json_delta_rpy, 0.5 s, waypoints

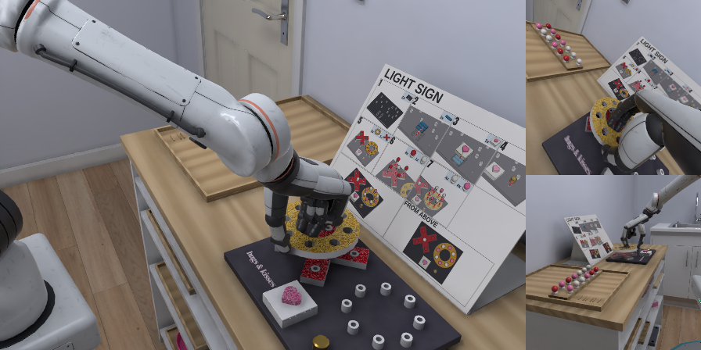R 499 -253 88, 1 0 -100, 98 18 1, 38, tips 21 37 176, 34 96 178, 8 96 178, -15 61 79, -31 60 72. Base. Camera 51 -742 639, 51 67 -54, 79 -61 0

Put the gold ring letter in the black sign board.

{"arm": {"position": {"x": -19.5, "y": -135.4, "z": -9.2}, "rotation": {"roll": -0.4, "pitch": 0.1, "yaw": -0.1}, "grip": 0.17, "thumb": {"thumb_x": 1.3, "thumb_y": 15.7, "thumb_z": -3.6}, "index": {"index_x": -1.0, "index_y": -7.1, "index_z": -2.2}, "middle": {"middle_x": 0.0, "middle_y": -7.6, "middle_z": -2.3}, "ring": {"ring_x": 0.5, "ring_y": -0.2, "ring_z": -0.1}, "little": {"little_x": 0.7, "little_y": -0.1, "little_z": 0.1}}, "base": {"forward": 0.0, "left": -0.1, "turn_left": 0.0}}
